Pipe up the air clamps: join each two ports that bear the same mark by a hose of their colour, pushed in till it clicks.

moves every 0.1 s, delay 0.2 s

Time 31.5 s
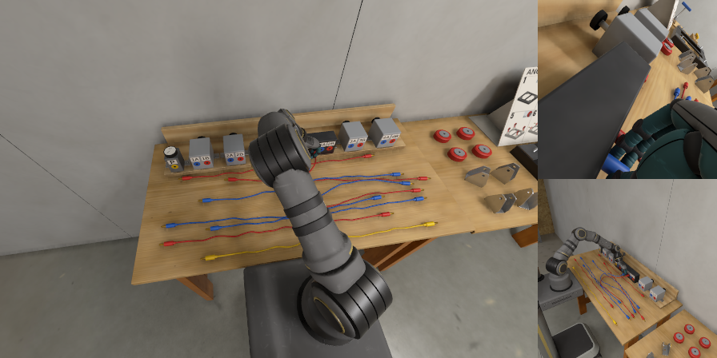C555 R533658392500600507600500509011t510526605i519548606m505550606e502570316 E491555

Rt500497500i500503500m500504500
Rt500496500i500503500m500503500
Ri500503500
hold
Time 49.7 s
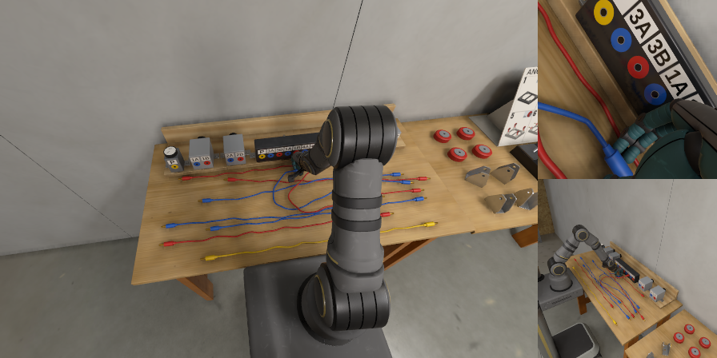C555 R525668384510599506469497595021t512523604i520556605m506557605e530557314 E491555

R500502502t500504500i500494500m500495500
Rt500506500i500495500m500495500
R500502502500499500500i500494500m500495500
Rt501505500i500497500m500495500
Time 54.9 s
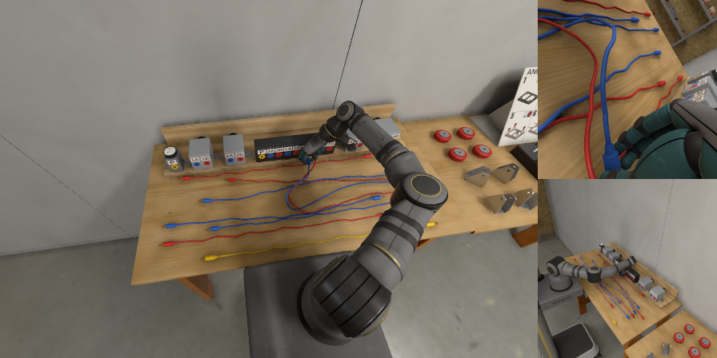C555 R533658387498599513405502468014t515525605i520553606m506550605e578605317 E491555

Rt499500500m500502500
Rt499502500i501500500
Rt498502500i500499500
hold
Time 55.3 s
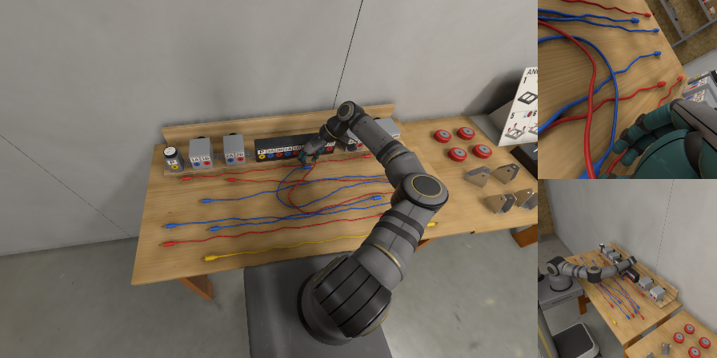C555 R533658387498599513405502468019t514523605i520556605m506554605e578605317 E491555

hold
R500490496t499498500i500502500m499503500
R501480492
R502473490
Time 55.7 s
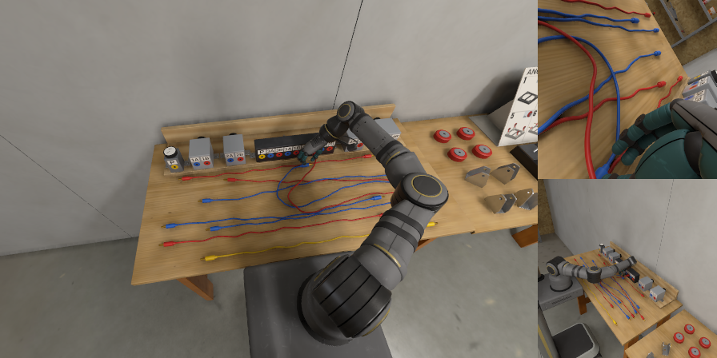C555 R533658387498599513405502468018t513524605i520555605m506554605e578605317 E491555

R502474490
R501482494
R500491497
hold
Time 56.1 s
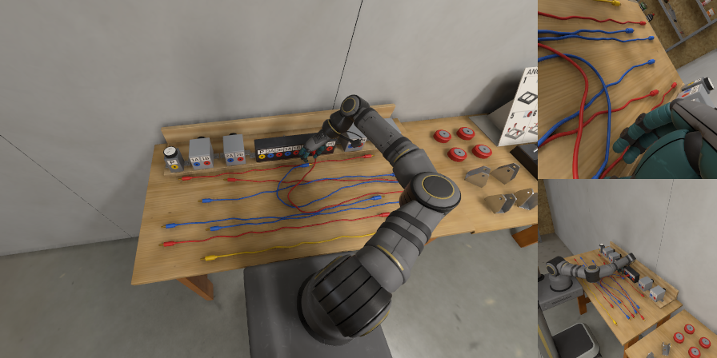C555 R534649384498599513405502468023t512522605i520557605m505557605e581600314 E491555

hold
R499501501499511502500t500502500e506505494
R498503502499521504500t500501500i500499500m500499500
R497504502499530506500
R497505502499532506500
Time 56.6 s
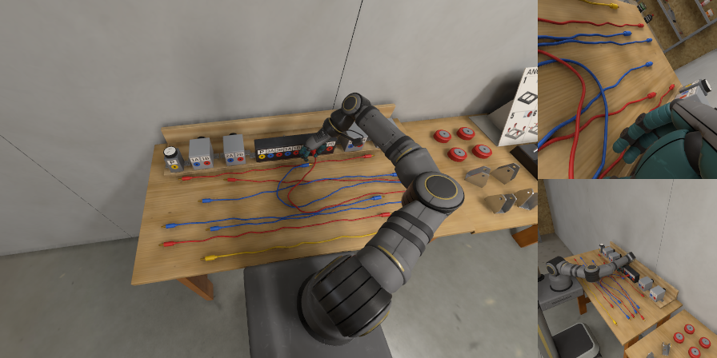C555 R534649384497599513403501474022t513522605i520557605m505557605e583601312 E491555

R497505502500532507500
R497505502501532507500
R497505502502532507500
R497505502502532506500e511489477
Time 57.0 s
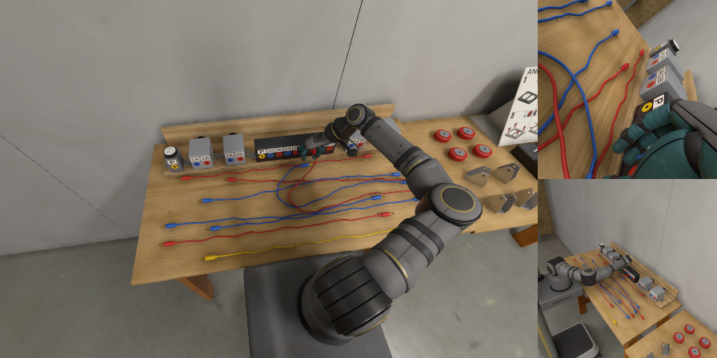C555 R532650384495599514401494512021t513523605i520556605m505556605e588600304 E491555

R497506502502532506500e507483481
R497506502503532506500e502471484
R497506502503532506500
R496508501504531505500
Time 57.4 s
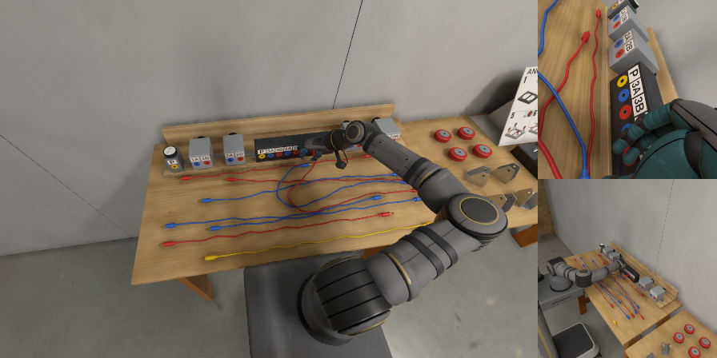C555 R531652385494598518413486548021t513523605i520556605m505556605e591594297 E491555

R496509499503528505500
R496506499503525504500e417409524
R498501501504525504500e409429524
R501498505506528503500
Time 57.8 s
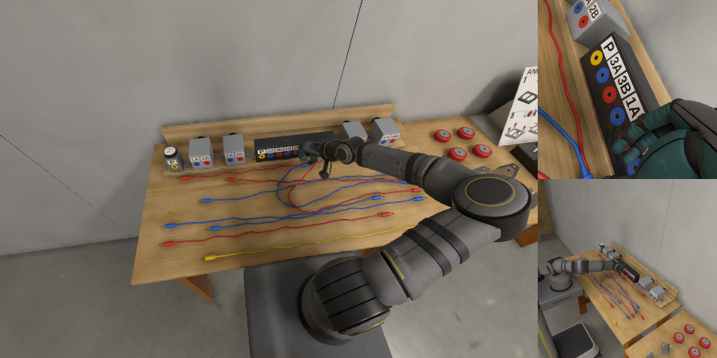C555 R530656385496597523436480574021t513523605i520556605m505556605e575567301 E491555

R503501506507529502500
R503507506506525501500
R502511505504519500500
R501510503
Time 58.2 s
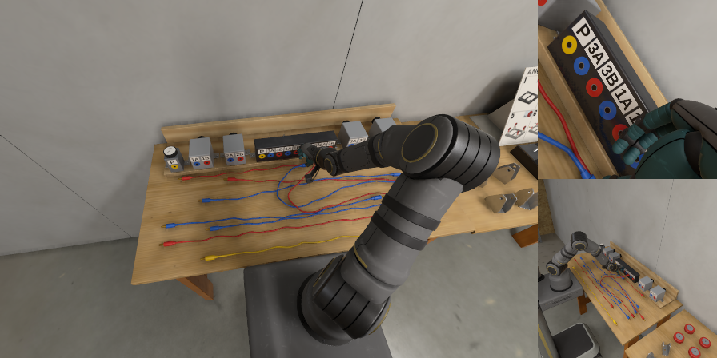C555 R530657386500596530464472589021t513523605i520556605m505556605e551555307 E491555

hold
R500502500500501500500
hold
R500500500
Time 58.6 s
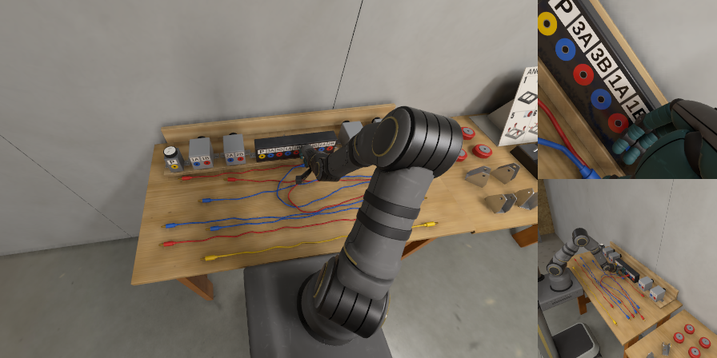C555 R530659387504595532475470592021t513523605i520556605m505556605e548556309 E491555

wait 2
R501503501
R502507502500499500500
R503513503
R504516504
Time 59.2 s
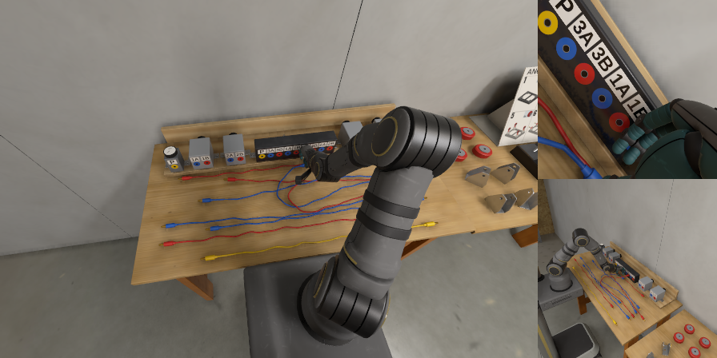C555 R530660387504595532475470592021t513523605i520556605m505556605e548556310 E491555

R503518504
R503516503
R502511502
hold
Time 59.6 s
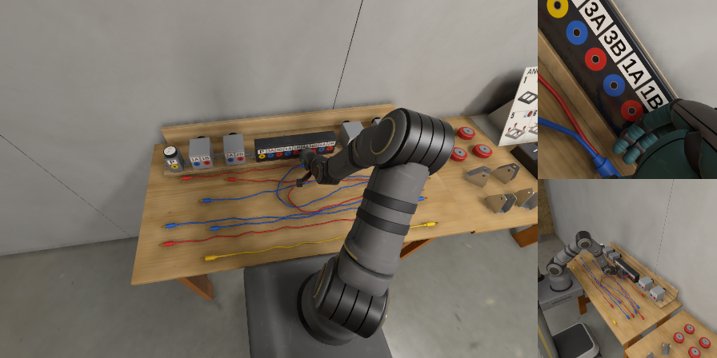C555 R531665389503595532475470592021t513523605i520556605m505556605e550559313 E491555

hold
hold
Rt500503500i500496500m500496500
Rt500504500i500495500m500495500
Rt500504500i500495500m500495500
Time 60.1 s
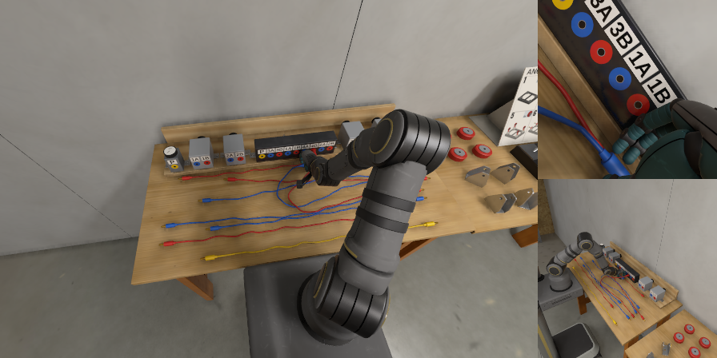C555 R531667389503595532474470592019t512524604i520556605m505556605e550561315 E491555

Rt500504500i500500499m500495500
Rt500504500i500501500m501500500
Rt500504500i500501500m500501500
Rt501500500m500498499
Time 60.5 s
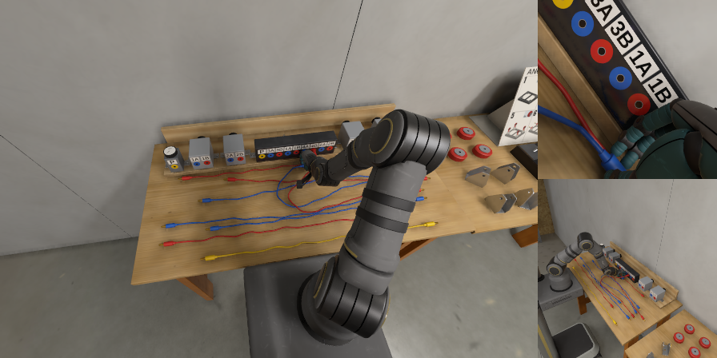C555 R531667389503595532475470592010t512529604i520552605m505551606e550561315 E491555

Rt501504498i500497499m500495498
Rt501508497i499495499m500493498
Rt501511496i499494498m500493497
Rt500505499i499498500m500496499
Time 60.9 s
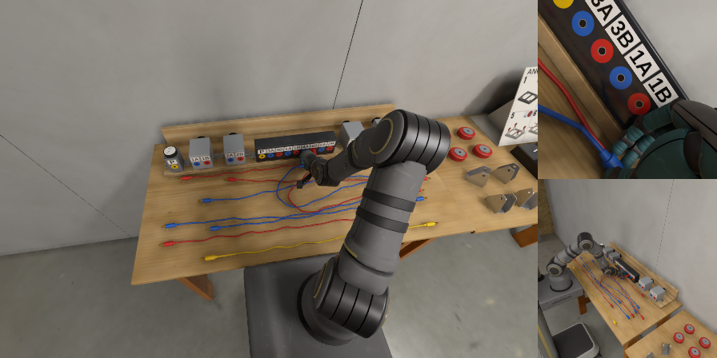C555 R531667389503595532475470592008t513531604i520552605m506550605e550562315 E491555

R500500500500499500500i500498499
hold
hold
R499501500498501499500
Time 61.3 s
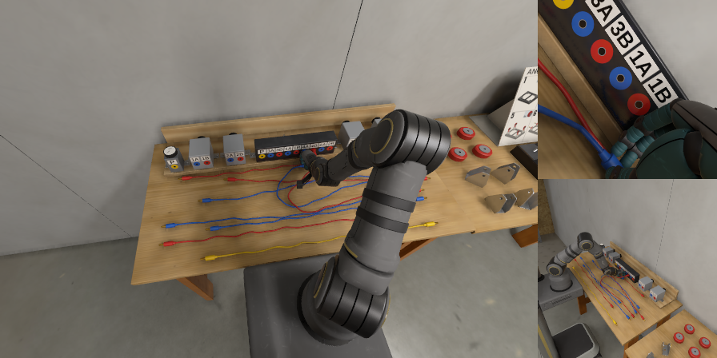C555 R531667389503595532474470592008t513531604i520552605m506550605e550561315 E491555

R496500497494501498500
R492500494489502497500
R489500492486502497500
R488500491485502497500
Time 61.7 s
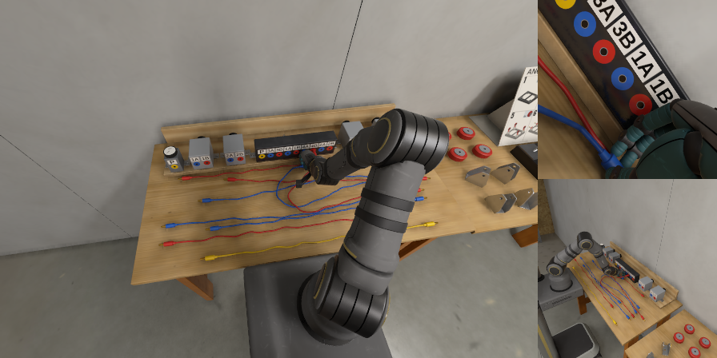C555 R530667388505596527474476593008t513531604i520552605m506550605e548560314 E491555

R488500491485502497500
R489501492486501497500
R493501494
R497501497495500499500
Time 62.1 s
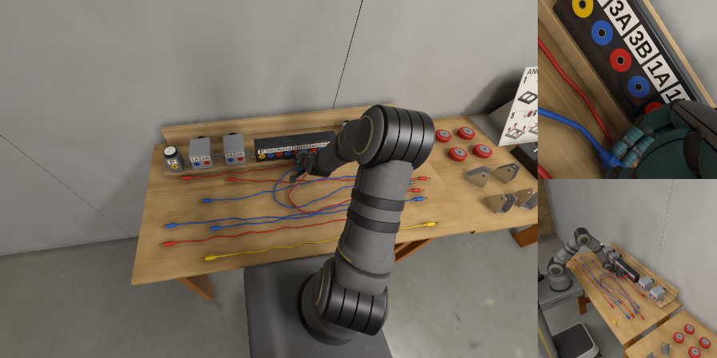C555 R527667384509599509476493597008t513531604i520552605m506550605e540557313 E491555

R500501499
hold
hold
Rt501503499i500499500m499498499
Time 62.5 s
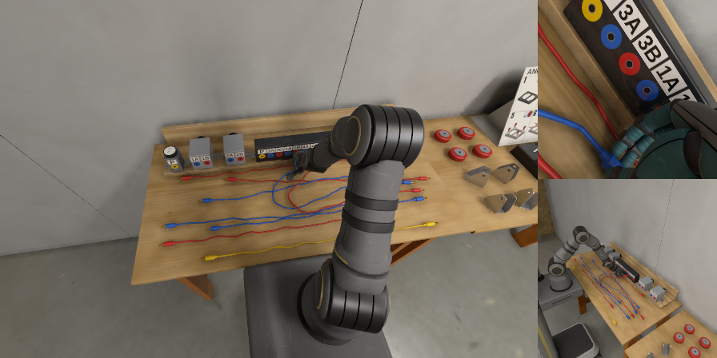C555 R526667383510599505476497597008t513531604i520552605m506550605e538556313 E491555

R500501500500501500500t500501500i500499500m500499500
Rt500499500i500501500m500501500
R501502500t500499500i500502500m500502500
R501503500500501500500t500498500i500503500m500502500
R501504500t500497500i500503500m500503500
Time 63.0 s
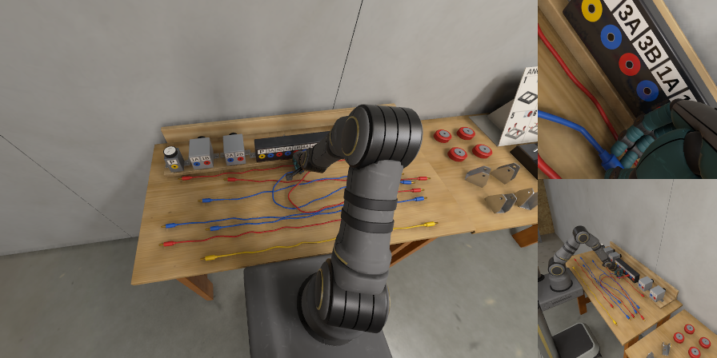C555 R526667383510599505477497597010t512529604i520553605m506551605e537556313 E491555

Rt500494500i500504500m500506500
R500502501t500494500
Rt500494500i500501500m500502500
Rt501495500
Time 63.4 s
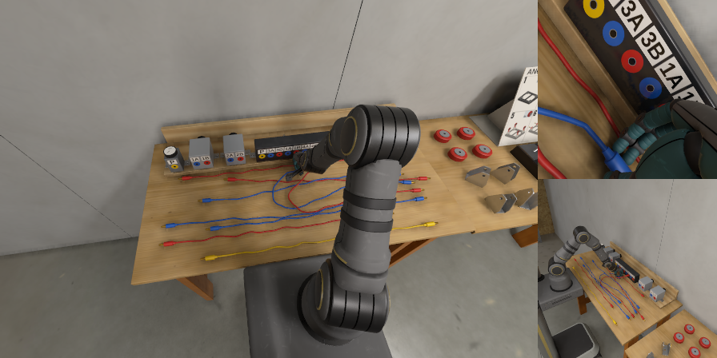C555 R526668383510599505478497597019t512525604i520557605m506557605e537557313 E491555

Rt501495501
Rt501495501
hold
Rt501500501i500499501m500497500
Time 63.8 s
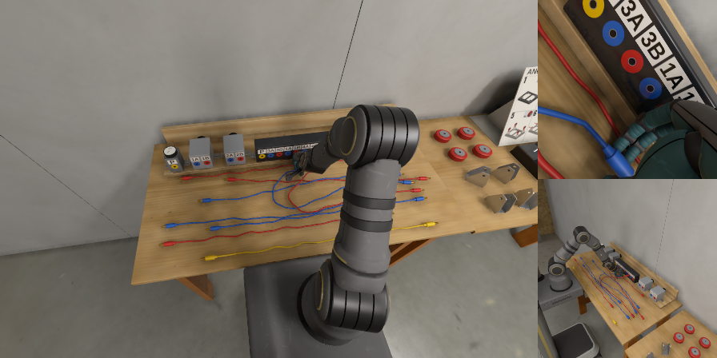C555 R526668383510599505478497597021t512523604i520557605m506557605e537557313 E491555

R500501502t500503501i500497501m500495500
R499501504t500504500i500496500m500495500
R499501504500499500500t500506500i500494500m500494500
Rt501507500i500494500m500494500
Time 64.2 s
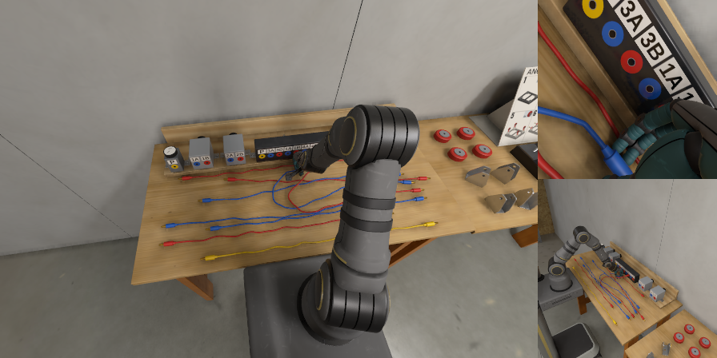C555 R526668384510599505478498597018t512523605i520555606m506553605e537557314 E491555

Rt501507500i500494500m500494500
R500500501500498500500t501502499i500493499m500499499
R500494501500495500500t501507498i499497499m499497498
R500487500500490500500t502514496i498495498m499494497
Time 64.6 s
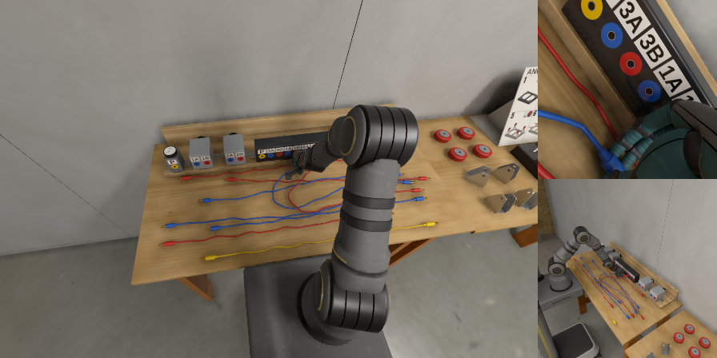C555 R525668384510599505476498597011t512526606i521549606m506549606e537557314 E491555

R501482499500482500500t502520493i498493497m499492496
R501482499500475500500t502520493i498492497m500491496
R502483500499470500500
R502483501500468500500t502518494i499491497
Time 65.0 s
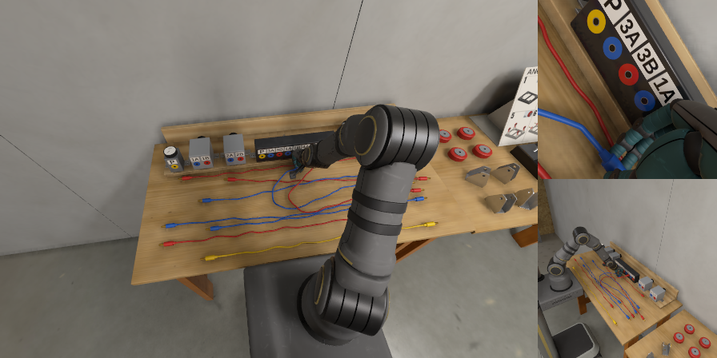C555 R525664384510599506463498593009t512528605i520550606m505548605e542556312 E491555

R503482501500467500500
R503482501500467500500
R505482502500468500500
R505483501500468500500
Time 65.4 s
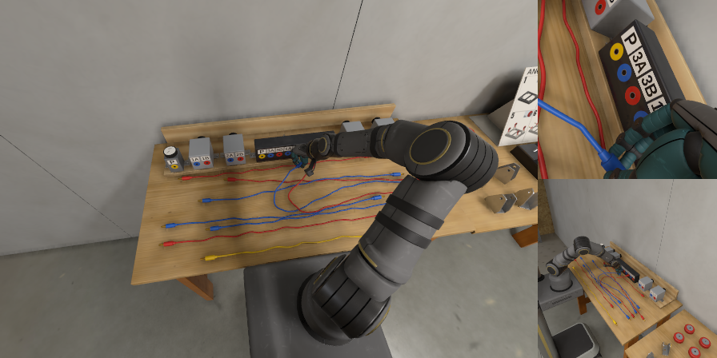C555 R525658384508599509431499573009t512528605i521549606m507548605e563561307 E491555

R507485501500468501500
R509487500500468500500
R512491500499468500500
R513496501499468499500
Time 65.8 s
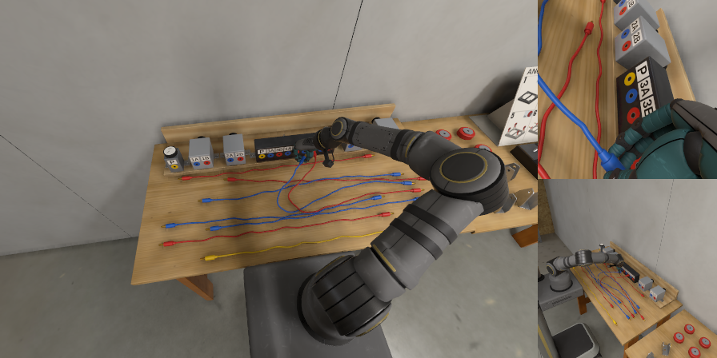C555 R528652384503599511407499537009t512528605i521549606m507548605e579576305 E491555

R512503502499468500500
R510509504500469500500
R507515507500475500500
R504519508500483499500
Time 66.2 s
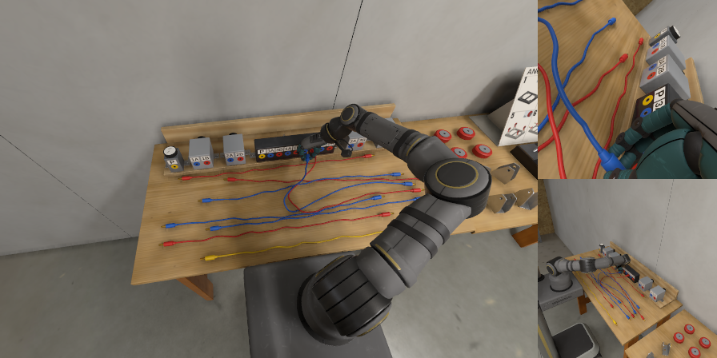C555 R532652385499599512400499500009t512528605i521549606m507548605e580586310 E491555

R501515506
R500508503500497499500
hold
hold
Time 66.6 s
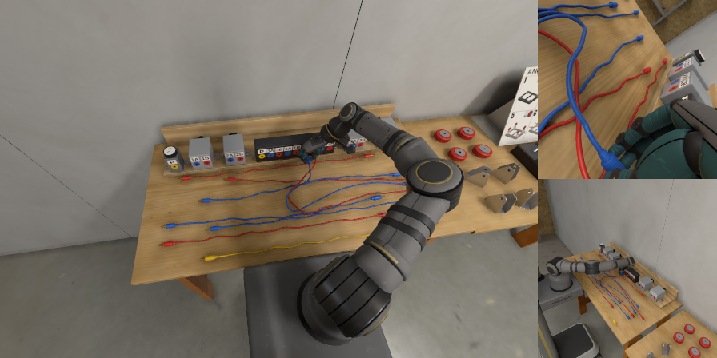C555 R533657387498599511401500484009t512528605i521549606m507548605e577591315 E491555

hold
R499499502499498500500t503522491i497490496m498489495
R498499504499497500500t503523491
R497499507i497489495
R498499509
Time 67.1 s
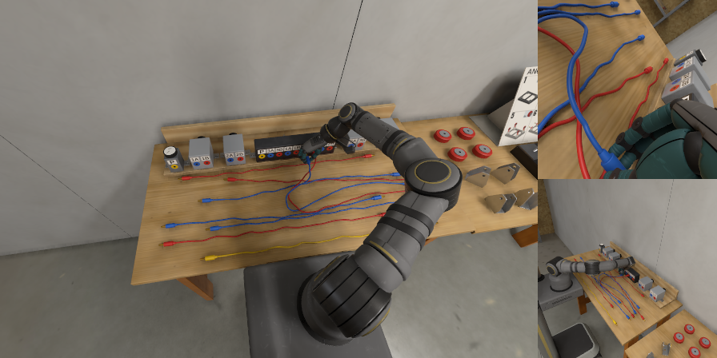C555 R532657388498599511401500483008t512528605i520549606m506548606e576592317 E491555

R498499510
R499500510
R498500511
R498500511
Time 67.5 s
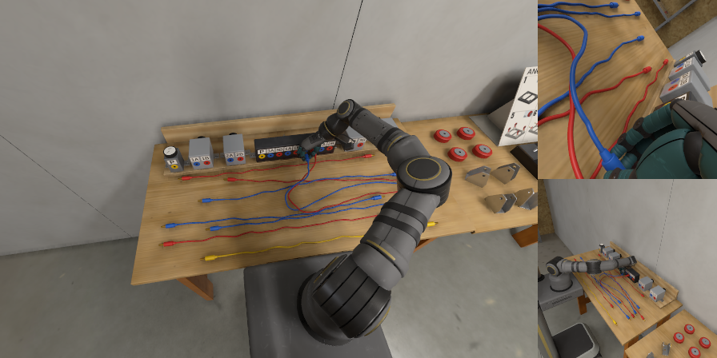C555 R532657390498599510402500482008t512528605i519549605m505548605e574593319 E491555

R499500510
hold
Rt498522491m499489494
hold
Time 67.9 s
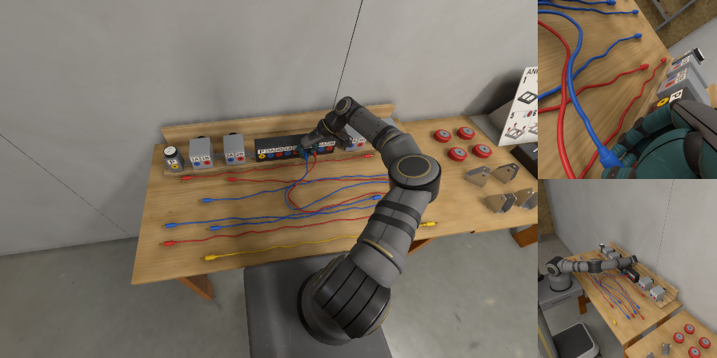C555 R531657393498599510402500481008t515529605i519550605m506548606e571594322 E491555

hold
R502500502501495500500
R503500500501490500500t496521491i499488496
R503500501501490500500
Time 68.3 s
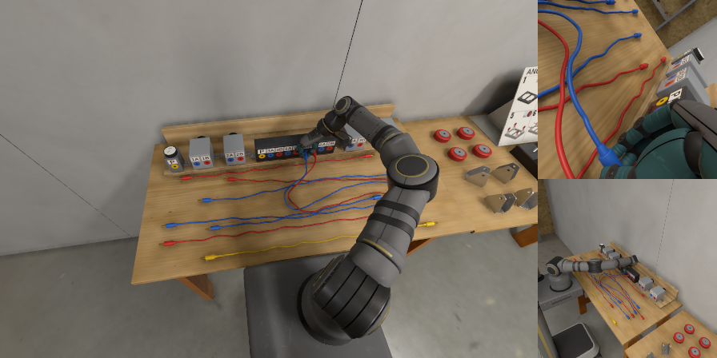C555 R531657393498599510402500481008t516529605i519550605m506548605e571595322 E491555

hold
R500500504t496522491i498489496
R499500505
R499500507
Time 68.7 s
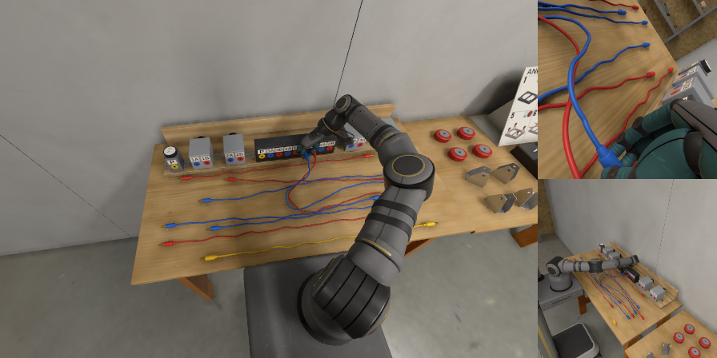C555 R532657393497599511404500472008t515528605i521550606m506548605e570596323 E491555

R499500507t495522491
R499500507
hold
hold
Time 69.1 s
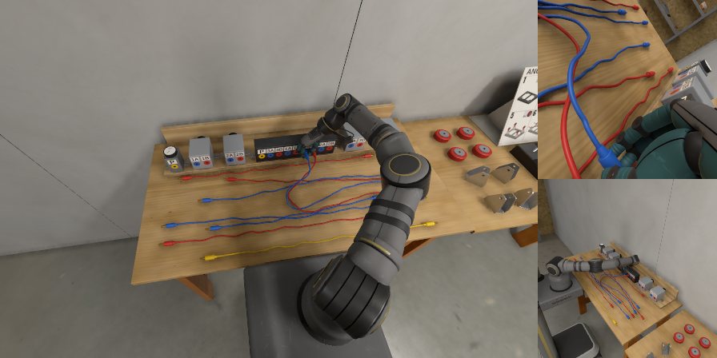C555 R531657394497599510404500472008t515528605i521550606m506548605e568596324 E491555

Rt494522491m499490495
hold
Rt495517493i498492497m499492496
R500500501t498506498i499497499m499497499
R501500498500499500500t500499500i500501500m499500500
R503503488501493499500t500499500i500501500m500501500
R505505479502487498500t500498500i500502500m500502500
